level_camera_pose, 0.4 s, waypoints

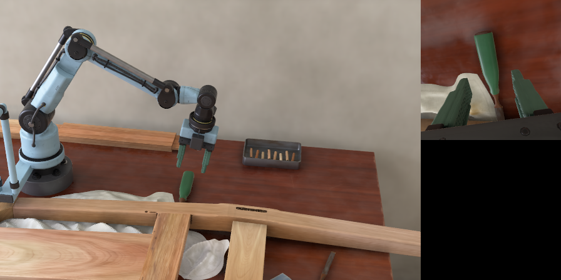R -25 1056 1581, -18 98 2, 98 18 -11, 57. Camera 1947, 1 53 85, 100 -2 0
R494764645482598502598518489057

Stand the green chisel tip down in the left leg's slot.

R492774646482598502598518489053
